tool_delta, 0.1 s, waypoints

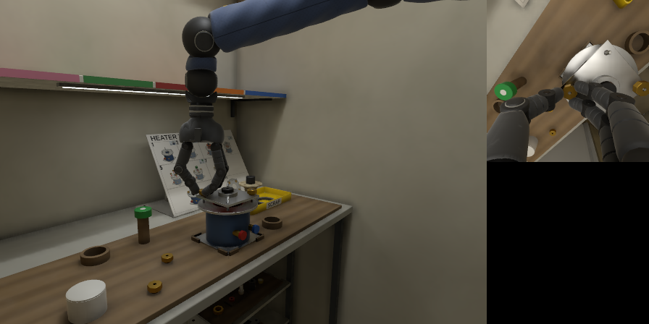R -104 190 712, -1 100 0, 100 1 -6, 12, tips 0 -18 176, 15 20 177, -15 12 176. Base. Camera 344, 0 17 99, 100 -1 0

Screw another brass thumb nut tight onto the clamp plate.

R501501500500499544488t500524488i500479492m500487495 B500500500
